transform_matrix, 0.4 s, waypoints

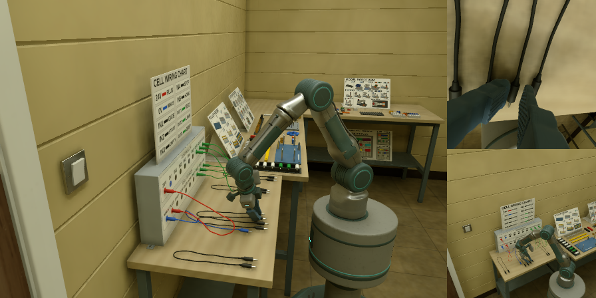R 376 221 27, -19 -41 -89, 14 -91 39, 17. Base. Camera 125 1365 716, 30 -89 -34, -95 -32 0
matrix: 0.972 0.138 -0.191 0.376 0.050 -0.912 -0.406 0.221 -0.231 0.385 -0.893 0.027; gripper: 0.017
base: 0.000 0.000 0.000

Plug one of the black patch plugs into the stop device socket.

matrix: 0.972 0.142 -0.188 0.376 0.056 -0.914 -0.402 0.221 -0.229 0.380 -0.896 0.013; gripper: 0.011
